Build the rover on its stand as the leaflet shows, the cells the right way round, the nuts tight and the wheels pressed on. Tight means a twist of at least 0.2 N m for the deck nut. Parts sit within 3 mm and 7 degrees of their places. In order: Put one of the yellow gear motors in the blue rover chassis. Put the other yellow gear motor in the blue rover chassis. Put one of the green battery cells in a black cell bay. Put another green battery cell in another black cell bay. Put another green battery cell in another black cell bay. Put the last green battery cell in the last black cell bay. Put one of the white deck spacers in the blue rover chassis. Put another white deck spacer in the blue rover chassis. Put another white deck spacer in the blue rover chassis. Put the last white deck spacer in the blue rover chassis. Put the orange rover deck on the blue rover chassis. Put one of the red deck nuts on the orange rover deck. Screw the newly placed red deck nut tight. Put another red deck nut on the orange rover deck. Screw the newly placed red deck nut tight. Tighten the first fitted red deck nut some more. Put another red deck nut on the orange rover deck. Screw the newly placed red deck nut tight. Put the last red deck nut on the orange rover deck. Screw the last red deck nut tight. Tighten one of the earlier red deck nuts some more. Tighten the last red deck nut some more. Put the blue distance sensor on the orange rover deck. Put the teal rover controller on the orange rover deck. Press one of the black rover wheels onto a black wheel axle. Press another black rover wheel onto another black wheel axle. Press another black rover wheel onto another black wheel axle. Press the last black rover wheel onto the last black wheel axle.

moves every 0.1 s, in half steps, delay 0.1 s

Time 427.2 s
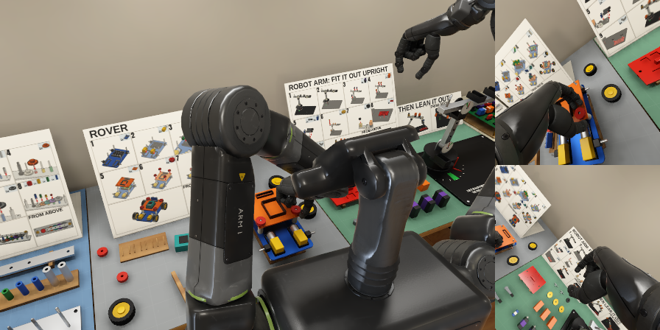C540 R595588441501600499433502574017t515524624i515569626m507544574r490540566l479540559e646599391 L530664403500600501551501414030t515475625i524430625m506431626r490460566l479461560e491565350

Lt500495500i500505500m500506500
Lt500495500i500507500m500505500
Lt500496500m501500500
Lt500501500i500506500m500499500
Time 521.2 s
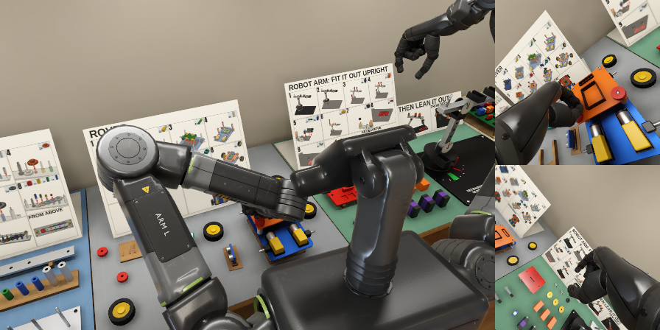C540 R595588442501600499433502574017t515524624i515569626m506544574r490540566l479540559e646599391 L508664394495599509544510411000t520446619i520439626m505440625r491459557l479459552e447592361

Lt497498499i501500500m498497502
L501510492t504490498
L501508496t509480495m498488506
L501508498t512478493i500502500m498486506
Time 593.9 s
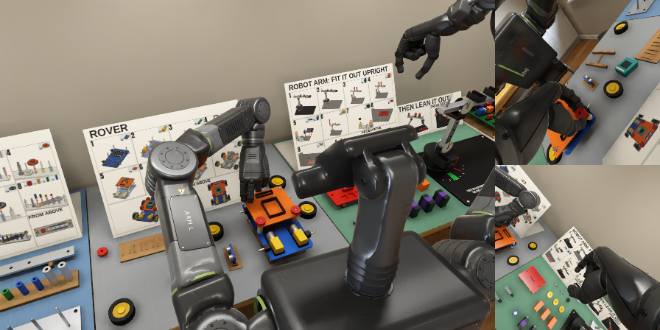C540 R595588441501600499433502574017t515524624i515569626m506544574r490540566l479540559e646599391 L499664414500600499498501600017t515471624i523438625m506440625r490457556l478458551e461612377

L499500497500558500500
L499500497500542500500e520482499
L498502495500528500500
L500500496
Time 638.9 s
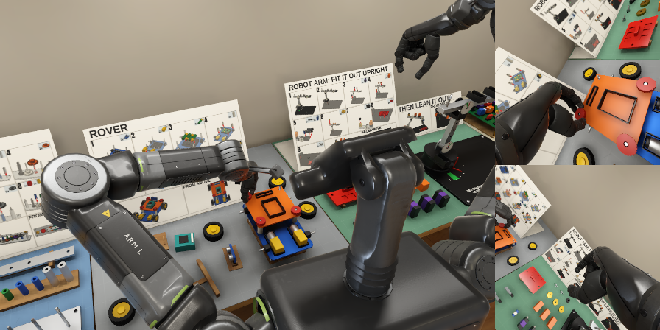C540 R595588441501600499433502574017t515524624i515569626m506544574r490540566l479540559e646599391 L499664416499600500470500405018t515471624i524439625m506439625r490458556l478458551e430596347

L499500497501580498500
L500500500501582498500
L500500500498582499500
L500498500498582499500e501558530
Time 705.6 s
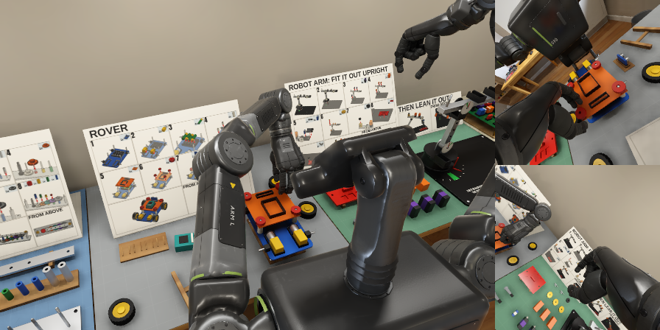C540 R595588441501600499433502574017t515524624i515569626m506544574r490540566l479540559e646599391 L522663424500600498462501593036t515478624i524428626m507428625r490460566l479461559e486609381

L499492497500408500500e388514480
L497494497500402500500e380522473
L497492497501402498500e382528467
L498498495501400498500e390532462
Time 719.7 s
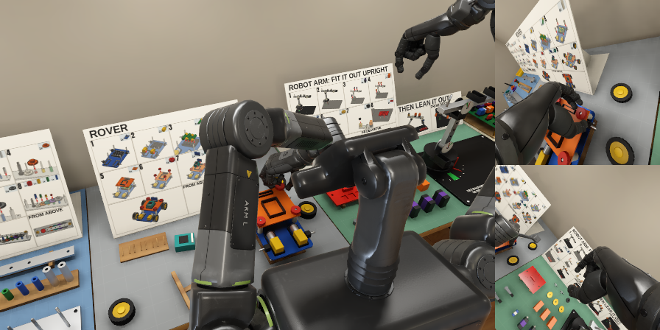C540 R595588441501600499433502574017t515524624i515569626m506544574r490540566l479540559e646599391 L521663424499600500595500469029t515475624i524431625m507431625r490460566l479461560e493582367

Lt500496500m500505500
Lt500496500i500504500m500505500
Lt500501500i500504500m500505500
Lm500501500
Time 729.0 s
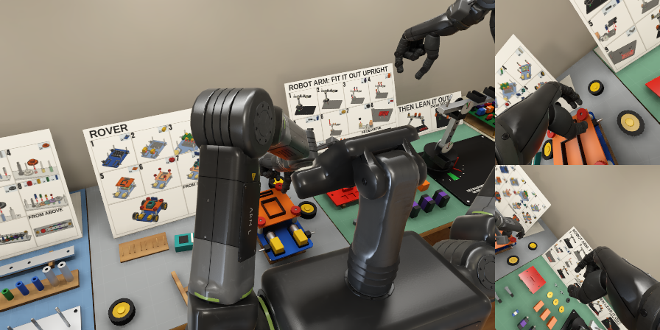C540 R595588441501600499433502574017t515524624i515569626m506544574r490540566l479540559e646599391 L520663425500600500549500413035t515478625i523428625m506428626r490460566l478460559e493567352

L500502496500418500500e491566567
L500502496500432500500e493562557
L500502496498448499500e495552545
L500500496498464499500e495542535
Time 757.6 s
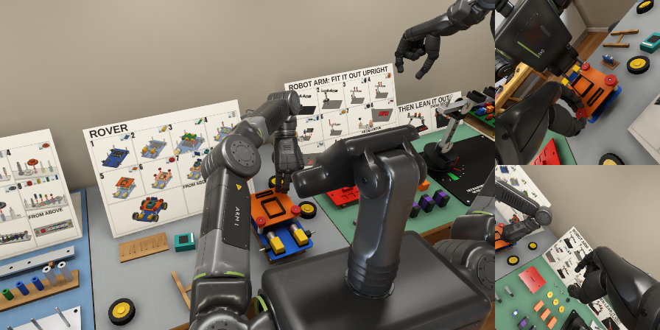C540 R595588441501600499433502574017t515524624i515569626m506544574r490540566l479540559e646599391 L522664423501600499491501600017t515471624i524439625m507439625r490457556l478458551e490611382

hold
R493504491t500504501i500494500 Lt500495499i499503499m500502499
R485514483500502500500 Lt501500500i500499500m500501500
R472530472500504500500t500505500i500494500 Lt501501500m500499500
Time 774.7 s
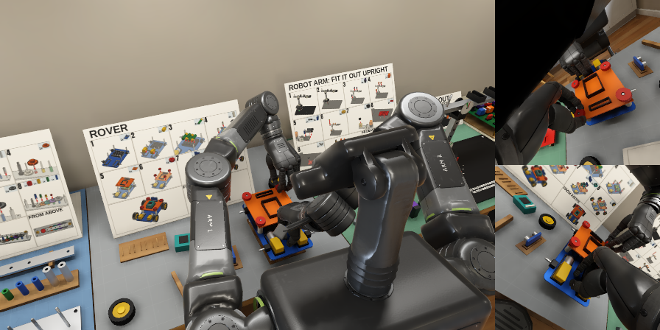C540 R524674384500600499456501590000t516536624i516559625m507544574r491540567l479539560e592604413 L521664424505599491449511585011t516467625i522441626m503441627r490460566l478461560e478624383

Ri498503501 Lt498494499m502505498
Rt498499500
Lm502505498
Ri498503501
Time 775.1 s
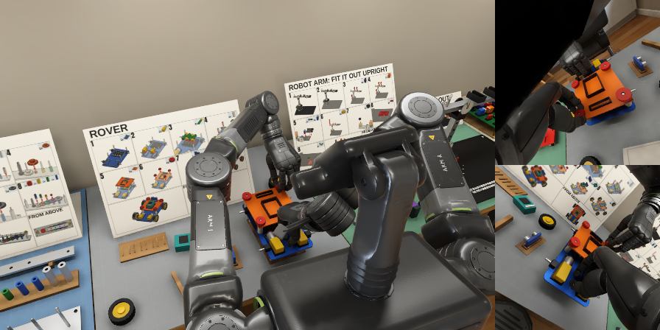C540 R524674384500600499456501590000t516536624i516558626m507544574r491540567l478539560e592604413 L521664424505599491449511585011t516467626i522441626m503441627r490460566l478461560e478624383

Lt498495498
Rt498500501 Lm501505498
Ri498503501 L499504497500502500500t498494498
L499504497500508500500
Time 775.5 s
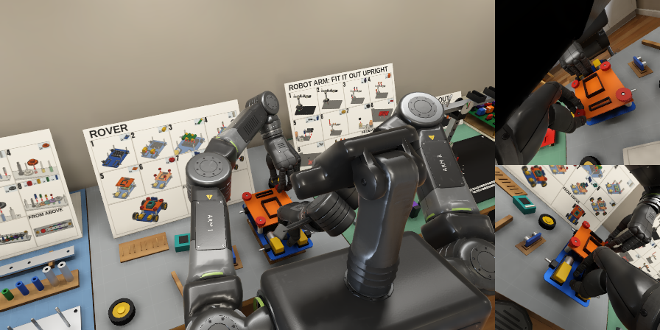C540 R524674384500600499456501590000t515536624i516558626m506544574r491540567l479539560e592604413 L521664424505599491449511585011t517467625i522441626m503441626r490460566l478461560e478624383

L498504499502516501500e519492501
Ri498502500 L501504498503520503500
L501504498505522504500e526476499
L501504498505522504500e524474499
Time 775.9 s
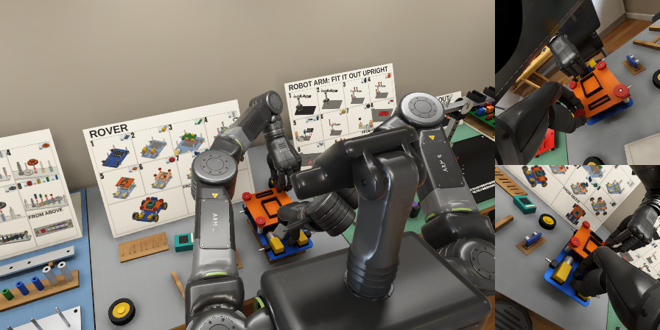C540 R524674384500600499456501590000t515537625i516559626m506543574r491540567l479539560e592604413 L521664424504600492458509590011t517467625i522441626m502441626r490460566l478461560e481622383

Rt498498500i498501500e496502500 L500504500506522502500t497495499e525474497
L498504499506520502500t496494499
L498504499506520502500m502504499e519482496
Rt498498500
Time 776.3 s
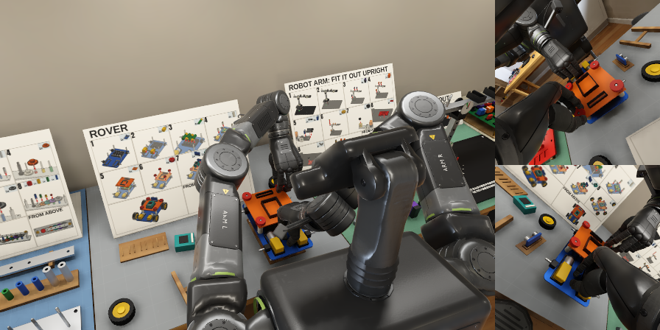C540 R524674384500600499456501590000t515536625i516558626m506543574r491540567l479539560e592603413 L521665424502600496471504596010t517466625i522441626m503442626r490460566l478461560e485617383

Ri499501500 L499504497501506503500t496495499m502504499
Lt496495498i498505498
Lt495495498i498506498m503505498
hold
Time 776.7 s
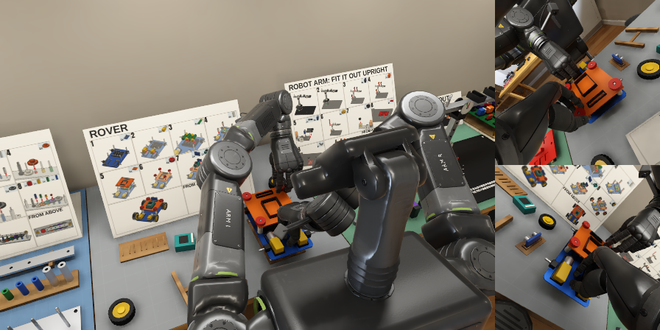C540 R524674384500600499456501590000t515536624i516558626m507544574r491540567l478539560e592603413 L521664424501600497474503597016t520469626i523438627m501439627r490460566l478461560e486615383

Ri499500499
hold
L497504501
Ri498501500
Ri498502501
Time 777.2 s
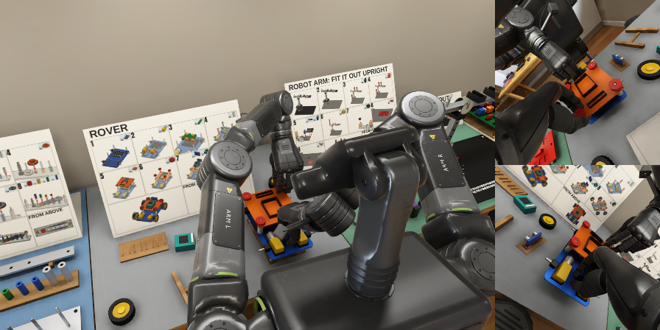C540 R524674384500600499456501590000t515537624i516556625m507544575r491540567l478539560e592603413 L521664423501600497475504597018t520471626i522438627m503439627r490460566l478461560e486616383

hold
Ri498503501 L497504501500504500500
L497504501502512501500e516490498
Ri497504501 L497504501502518501500e525482497
Rt498497501 L497504501504520501500e527478496
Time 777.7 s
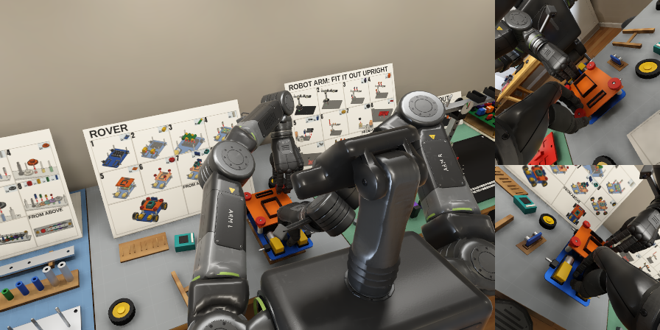C540 R524674384500600499456501590000t515537624i516556625m507543574r491540567l478539560e592603413 L521664423501600497479503598018t521472626i522438627m503439626r490460566l478461560e488615383

Rt499496501i497505501 L497504501502522501500e528482494
L499504504504522500500e529482496
L499504504504522501500e528486494
Ri497505501 L497504501504522500500
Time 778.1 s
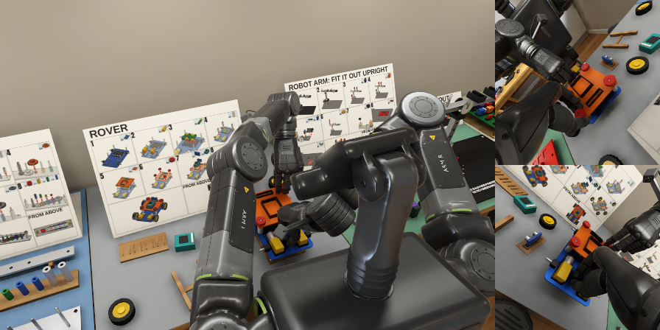C540 R524674384500600499456501590000t515537624i516556625m507544574r491540567l478539560e592603413 L521664423500600498493502600018t522472626i521438627m504439626r490460566l478461560e493611382

Rt499496502i497506502 L497504501502518501500
Rt499495502
hold
Ri497506501
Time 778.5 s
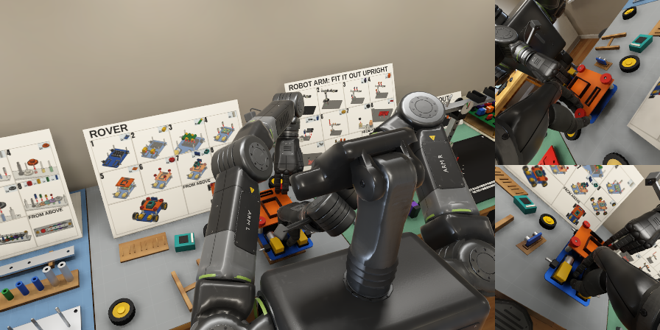C540 R524674384500600499456501590000t515537624i516556625m507543574r491540567l478539560e592603413 L521664423500600498502502600019t521472626i521438627m504440627r490460566l478461560e496610381

Rt500494501
Ri497507501
hold
Rt500494501
hold
Ri497508501
Rt500494502
Ri496508502 Lt495501498i500493500m500493499
Ri496508502 Lt495508498
Rt500493502 Lm500492499
Li500493500
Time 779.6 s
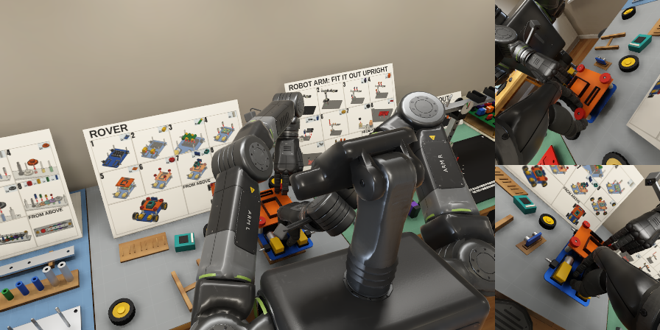C540 R524674384500600499456501590000t515537625i516557626m507544575r491540567l478539560e592603413 L521665424500600499502501600026t516476625i521436626m504434626r490460566l478461560e496610381

Li500493500
Rt500493501 Li500494500
hold
hold
hold
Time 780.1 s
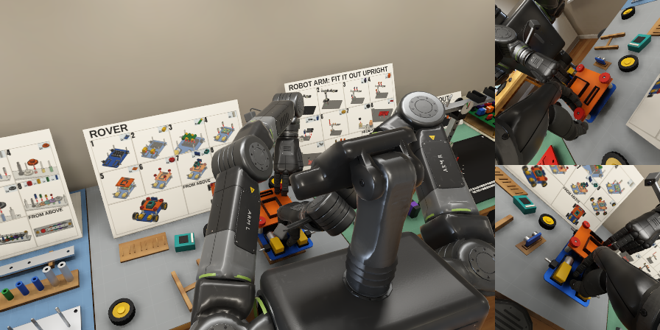C540 R524674384500600499456501590000t515536624i516557626m507543574r491540567l478539560e592603413 L521665424500600499503501600034t515481624i521433625m504431625r490460566l478461560e496610381

Ri496508501
Ri496509501
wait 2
Rt499494501
Le501492496
L498498499e508492497
Re495504502 L499496497503498499500
Rt499495502 L500496496501494498500e496492499
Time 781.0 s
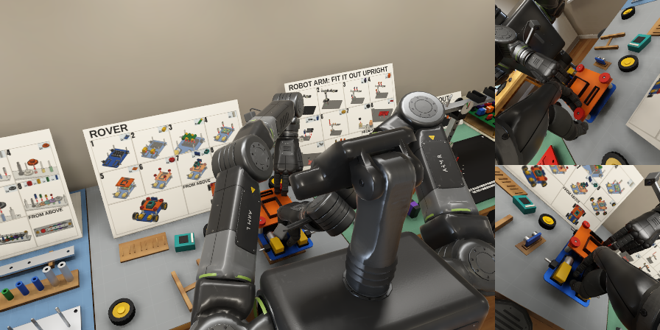C540 R524674384500600499456501590000t515535624i516557625m507544575r491540567l478539560e592603413 L521665424500600499503501600034t515481624i521432625m504431625r490460566l478461560e496609381

L500494496501486498500
L500502494498478499500e474512505
Rt500496501 L501498498500472500500
Ri497505501 L500498500498466499500e464510505
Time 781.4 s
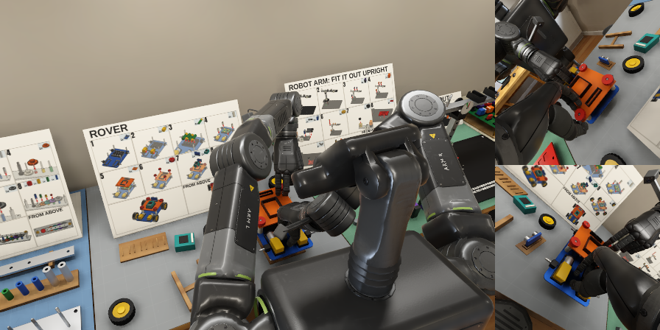C540 R524674384500600499456501590001t515536625i515560626m506544574r491540567l479539560e592602412 L521664423500600499494501600036t515481624i521429626m504431625r490460566l479461560e494608381

Ri496505501 L500494500498462499500
Ri497504501 L501498498498460499500e454510502
Ri497504501 L501494498498460499500
Ri497504501 L502498494498460499500e448506497
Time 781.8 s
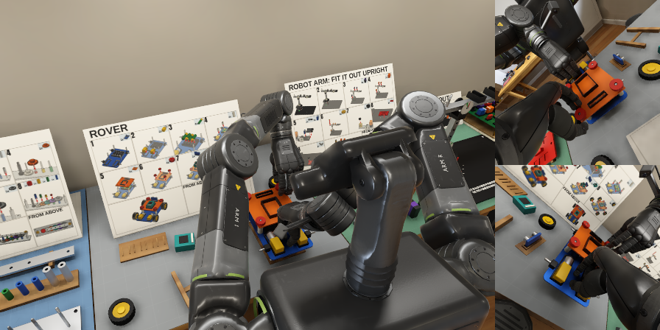C540 R524674384500600499456501590002t515535625i515559626m506544574r491540567l479539560e592603413 L522664423500600498470502595036t515481624i521429626m504431625r490460566l479461560e487610381

Rt499497501i497503501 L500502494498460499500
L499500497499460497500e442508495
Rt500498500i498503500 L498496499499460497500
L501500496499460497500e445512494
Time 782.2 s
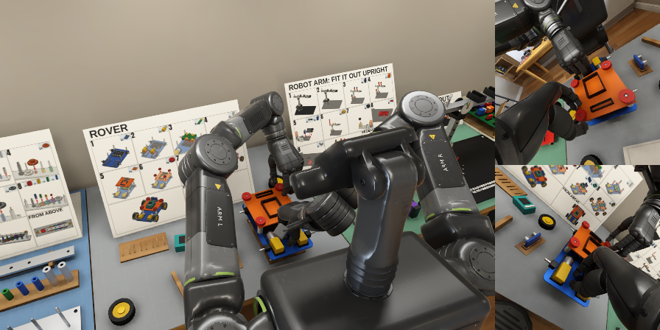C540 R524674384500600499456501590001t515535625i516559626m506544574r491540567l479539560e592602413 L522664423501600497446503584036t515481624i521429626m504431625r490460566l479461560e477610381

Ri498503500 L501502496499460497500
Rt500499500 L501500498499460497500e444516489
Ri498502500 L500496500499460497500
Ri498502500 L501498498499460497500e449516487
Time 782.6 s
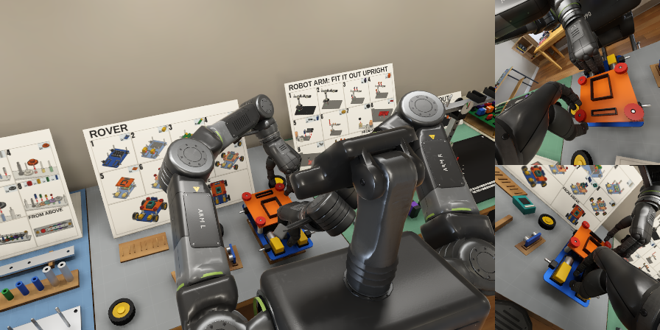C540 R524674384500600499456501590002t515534624i516559626m506544574r491540567l479539560e592603413 L523665423503600496425505566036t515481624i521429626m504431625r490460566l479461560e467612379

Rt500501500 L501500498499464497500e451520488
Ri498501500 L499498497501468498500e455522489
Ri498500500 L498498499501474498500
Rt500501500 L498496499501480498500e476512491
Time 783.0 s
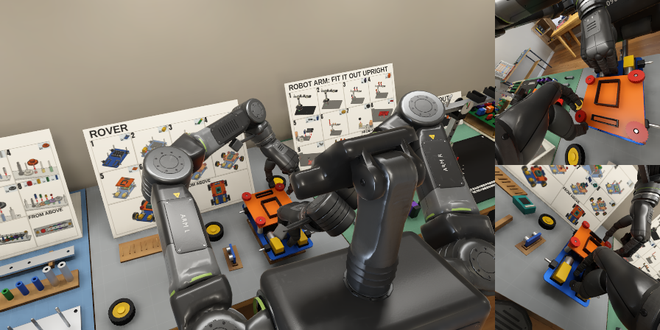C540 R524674384500600499456501590002t515535624i516560626m506544574r491540567l479539560e592603413 L523665423505600497411506545036t515481624i521429626m504431625r490460566l479461560e457615376

Rt500502500 L499500497498488499500
Ri499499500
Rt500502500 L498500499500500500500
Rt500502500i499498500
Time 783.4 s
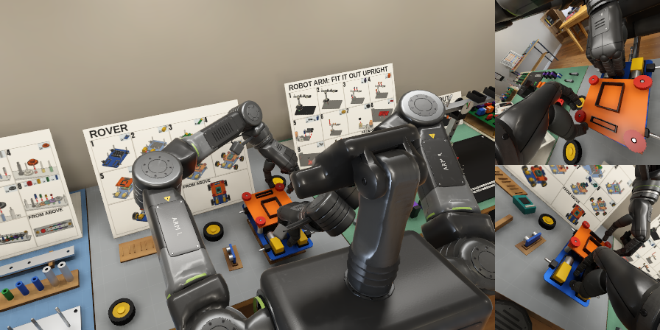C540 R524674384500600499456501590001t515535625i515560626m506544574r491540567l479539560e592602412 L523664423506600497407507536036t515481624i521429626m504431625r490460566l479461560e454617375

Ri499498500
Rt500503500i499498500 L501498498
Ri499498499
Rt500503499i499497499
Rt500503499
hold
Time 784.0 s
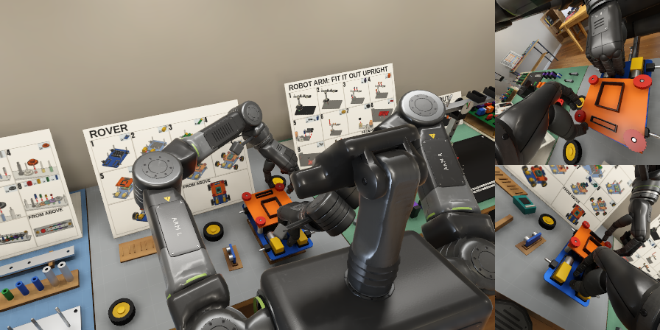C540 R524674384500600499456501590000t515536625i516558626m506544574r491540567l479539560e592602412 L523664423506600497407507537036t515481624i521429626m504431625r490460566l479461560e454617375

hold
L500500500
hold
L500500500
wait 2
Rt501503499 Lt500484500i501507500m500507501
Lt500484501i501507501
Lt500483500i500507501m500507501
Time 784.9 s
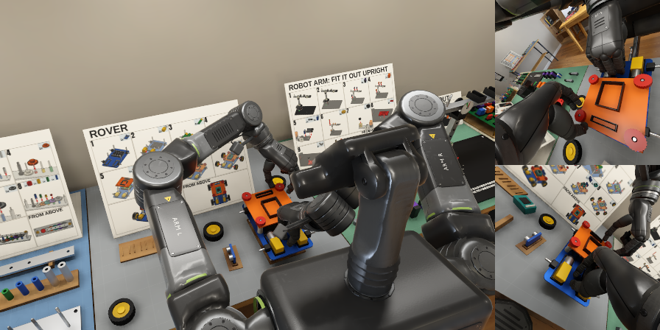C540 R524674384500600499456501590000t515536625i516557626m506544574r491540567l479539560e592602412 L523665423506600497407507537033t515479624i521430626m504432626r490460566l478461560e454617375

Li499507500m500509499
Ri499501500 Li499509499
hold
hold
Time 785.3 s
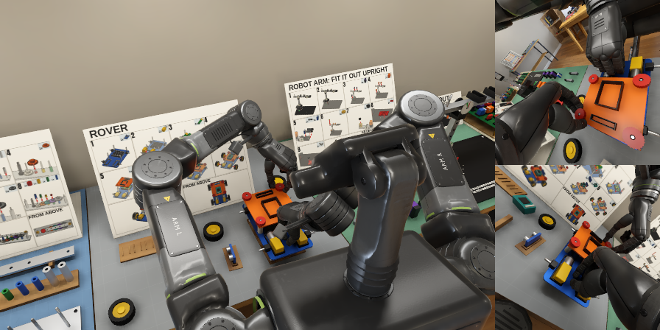C540 R524674384500600499456501590000t515537624i516556625m507543574r491540567l478539560e592602413 L522664424506600497407506537020t514474627i521438627m503439627r490460566l478461560e454617375

Rt500501500i498502500
hold
Rt500500501
Rt500499500
Ri498502500
Rt500498500
Ri498503501
Rt500498501 L498502499e495514502
L496504499
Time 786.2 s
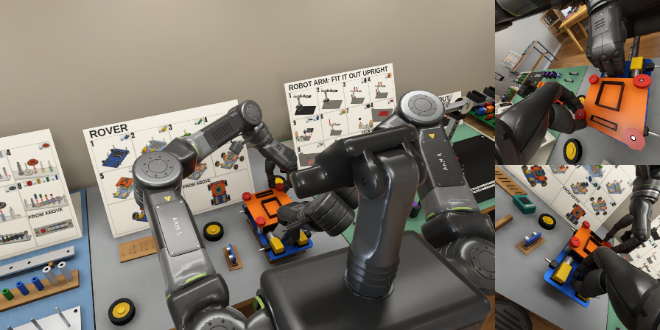C540 R524674384500600499456501590000t515538624i516556625m507544575r491540567l478539560e592602412 L522664424506600497407506537020t514474627i521439627m503440627r490460566l478461560e454617375

Rt500497501i498504501 L496504500e495522502
L493504502
L490506503
Rt500496501 L490506503500502500500m501505498
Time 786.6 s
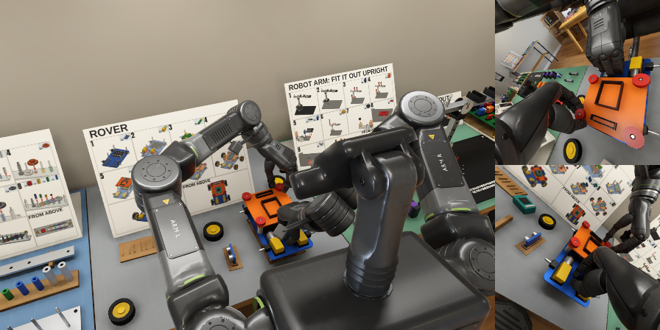C540 R524674384500600499456500590000t515538624i516556625m507544575r491540567l478539560e592603413 L522664424506600497407507537020t514473627i522438627m503439627r490460566l478461560e453619375

Ri498504501 L493506502500506500500
Ri498505501 L495506502500514500500
Rt500495501i497505501 L497506503500520500500
Rt500495502 L497504503499526502500
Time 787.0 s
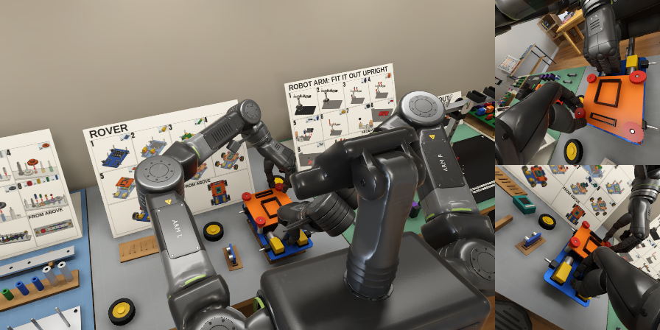C540 R524674384500600499456500590000t515538624i516556625m507544575r491540567l478539560e592603413 L522664424507600497410507543019t515472626i522436628m503438627r490460566l478461560e455620376

Rt500494502 L496504500499526502500
Ri497506502 L496504500500524500500
L496504500500520500500
Rt500493502 L496504500500514500500
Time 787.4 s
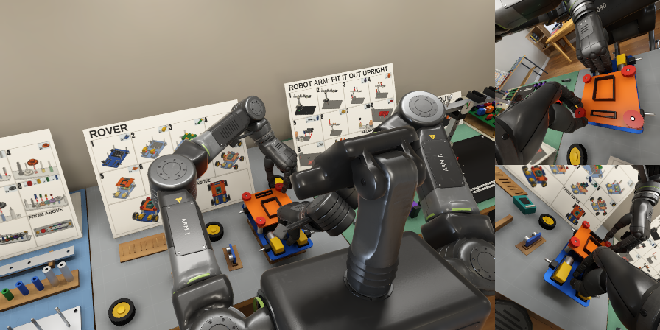C540 R524674384500600499456501590000t515538624i516556625m507543574r491540567l478539560e592603413 L522664424506600496418507557019t518471626i521435628m503438627r490460566l478461560e460621379

hold
Rt500493501i497507501
hold
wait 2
Ri497508501
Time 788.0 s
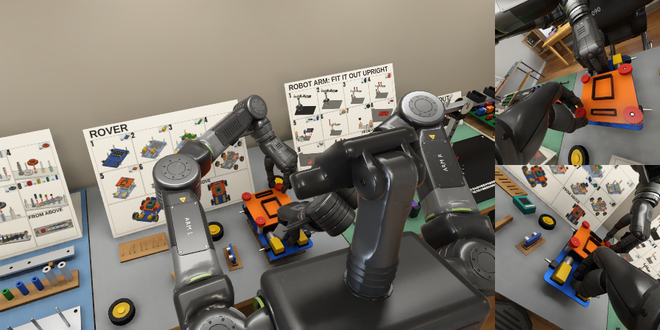C540 R524674384500600499456501590000t515536624i516556625m507544575r491540567l478539560e592603413 L522664424506600495421507560019t518471626i522435628m503438627r490460566l478461560e462622379

Rt500493502
hold
Ri497508502
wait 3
Ri497509502 L494502500
L494500498
hold
L496498499500502500500
L496498499500506500500
Ri496510501 L496498499500508500500
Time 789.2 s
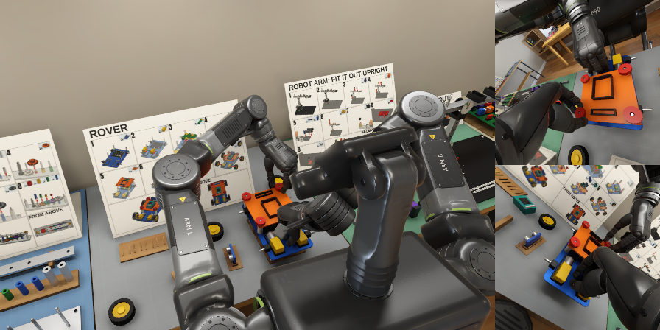C540 R524674384500600499456501590000t515537624i516556626m507543574r491540567l478539560e592603413 L521664424505600495421507561019t518471626i522435628m503438627r490460566l478461560e462622379

L496498499500510500500
Rt499493501 L496498499500508500500
L496500500500506500500
L496500500500504500500
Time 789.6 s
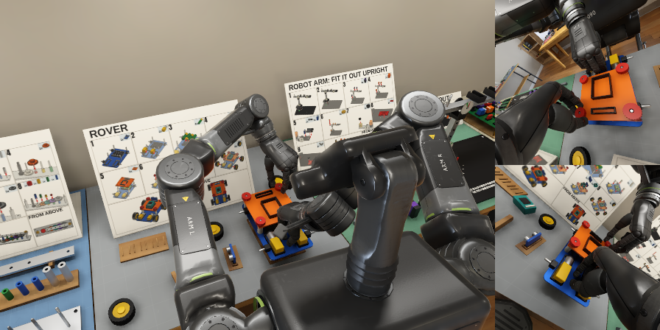C540 R524674384500600499456501590000t515537624i516557625m507545575r491540567l478539560e592603413 L521664424505600495424507565019t518471626i521435628m503438627r490460566l478461560e464622380

hold
Rt499493502
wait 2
Rt499493502
hold
Ri496509502
hold
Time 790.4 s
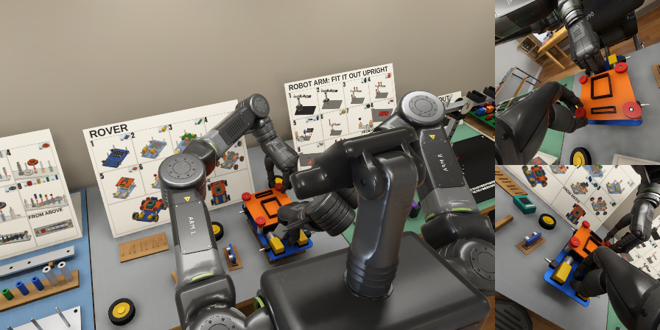C540 R524674384500600499456501590000t515537624i516558625m507545575r491540567l478539560e592603413 L521664424505600495425507566019t518471626i522435628m503438627r490460566l478461560e465622380

hold
hold
L496498499
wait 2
L496496500
L496496500500502500500
L497496501502504501500
L497498501502504501500t497490498i499510497m501507498
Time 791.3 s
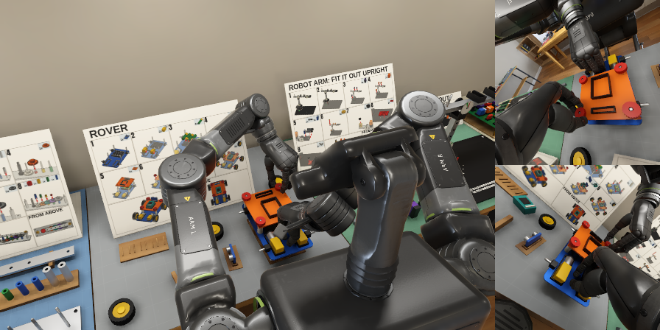C540 R524674384500600499456501590000t515537624i516557626m506544574r491540567l479539560e592603413 L521664424505600495426507567017t517469626i521436628m503439627r490460566l479461560e465622380

L496498499500504500500t495484495i499513496m501510496
Lt494478493
Rt499492501 L496498500500502500500t492476491
Lt492473490
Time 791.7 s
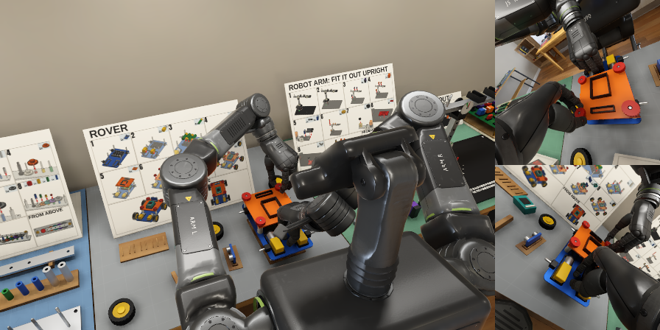C540 R524674384500600499456501590000t515537624i516557626m506544574r491540567l479539560e592603413 L521664424505600495427507568016t516469626i521437627m503439627r490460566l479461560e466622381

Lt494471489
Lt502471490i499514496
Rt499495501
hold
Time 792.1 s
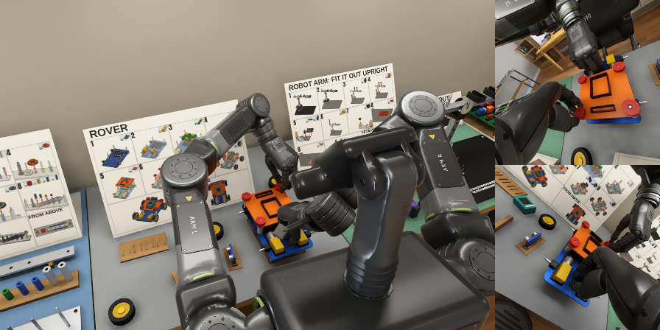C540 R524674384500600499456501590001t515534624i516557626m506544574r491540567l479539560e592603413 L521664424505600495428507569008t501460622i522436628m504439627r490460566l479461560e466622381

Rt500496501 L497498497
Lt519519507
Rt500497501i497509501 Lt517523508
Rt500498501 Lt519528509
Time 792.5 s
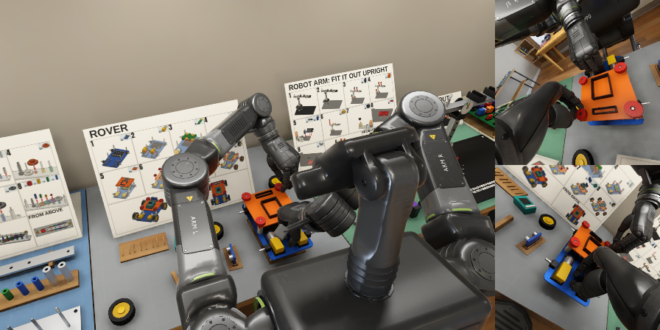C540 R524674384499600499456500590002t515534624i516558626m506544574r491540567l479539560e592603413 L523664424506600495428508569000t504448618i522440627m504443626r490460566l479461560e466622381

Lt519532508i500492501m500493500
Lt519537507i500493500m500493499
Rt499498501i497506502 Lt520539505m500493499
Lt523531502i500492500m500491500
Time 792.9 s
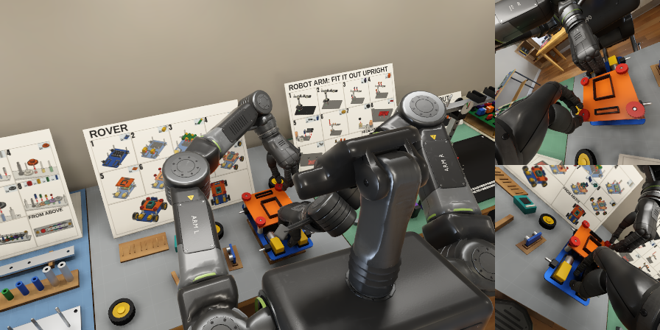C540 R524674384500600499456501590001t515535624i516560626m506544574r491540567l479539560e592603413 L522662424505600496428507569020t516472626i521436627m504439625r490460566l479461560e467621381

Lt505498501i500493501m500490501
Ri498506501 Lt493478499i501494501m500491500
Rt499500500 Lt487473498i500499500m500492500
Lt490480497i500501499m500498500
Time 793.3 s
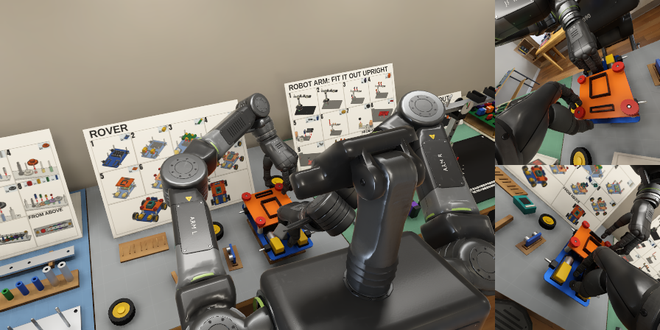C540 R524674384500600499456501590001t515534625i516558626m506544574r491540567l479539560e592603413 L521664424505600495428507569034t523477627i522428627m504428625r490460566l479461560e466622381

Rt500501500 Lt495490498m500501500
Lt496490498m500503500
Lt496484495
Ri498505501 Lt496479493
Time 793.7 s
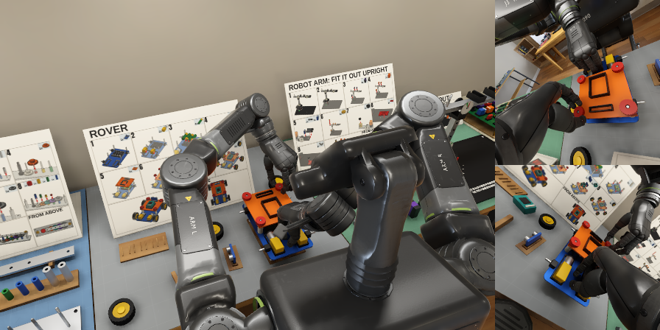C540 R524674384500600499456501590001t515535625i516559626m506544574r491540567l479539560e592603413 L521664424505600495428507569022t516466625i522430626m504428625r490460566l479461560e466622381

Rt500501499 Lt497478492
Rt500502499i498505500 Lt498477491
L508494495t500479492
Rt500503499 Lt501481492i499500499m500503500
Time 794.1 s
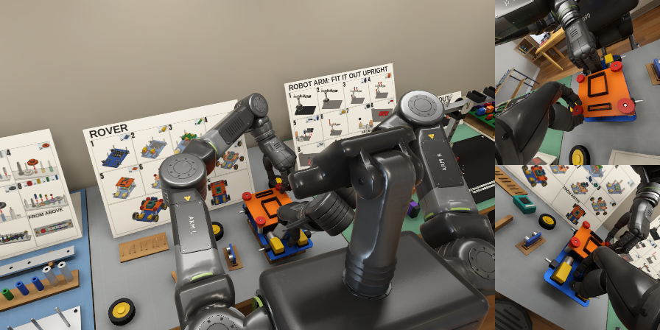C540 R524674384500600499456501590002t515534625i516558626m506544574r491540567l479539560e592602413 L520664425505600495427507568018t513461624i522429626m504427625r490460566l479461560e466622381

Rt500503499i498504501 L509492493t502482493m500504500
Rt500504499 L509490493t503484494i499501498m500506500
Ri498503501 L511488494t504485494
Rt500503500 L511486494t505486495i500503499m501506499e508488501
